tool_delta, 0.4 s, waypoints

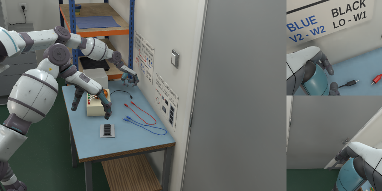R -179 670 1088, 0 100 0, 97 0 -24, 119, tips 21 -13 152, 30 130 154, 6 130 155. L -53 1106 2149, 2 96 -27, -93 -8 -35, 11, tips 24 -36 133, 26 -81 135, 9 -54 93. Base. Camera 1974, 2 48 88, 100 -4 0

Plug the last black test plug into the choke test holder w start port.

R500500500t500500500 L496498515501500500499t500500500i500500500m500500500 B500500500
